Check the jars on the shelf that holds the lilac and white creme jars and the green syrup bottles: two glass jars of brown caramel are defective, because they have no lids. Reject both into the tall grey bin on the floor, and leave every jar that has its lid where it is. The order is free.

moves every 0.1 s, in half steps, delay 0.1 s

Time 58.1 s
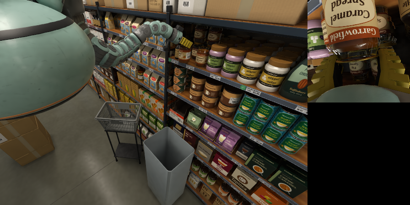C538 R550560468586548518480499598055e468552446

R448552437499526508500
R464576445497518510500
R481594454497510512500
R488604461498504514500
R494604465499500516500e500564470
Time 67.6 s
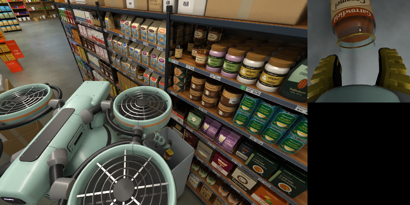C538 R535766428558582503496500600067e475698415

hold
hold
hold
hold
hold
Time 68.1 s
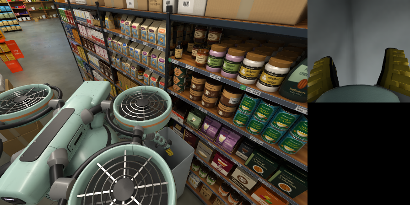C538 R535766427557582502496500600071e475698415

hold
hold
hold
hold
hold
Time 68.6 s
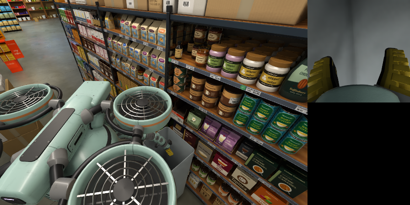C538 R535766427557582502496500600071e475698415

hold
hold
hold
R500498500
R500494500e498494501
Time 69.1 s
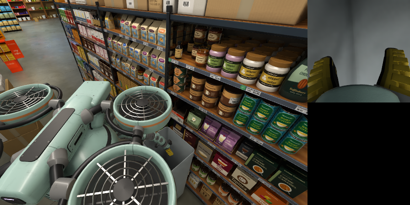C538 R535766427557582502496500600071e475698415

R500486500e498486501
R501474502e500476500
R500468500e497470500
R500462500e496466501
R501452502e492462503
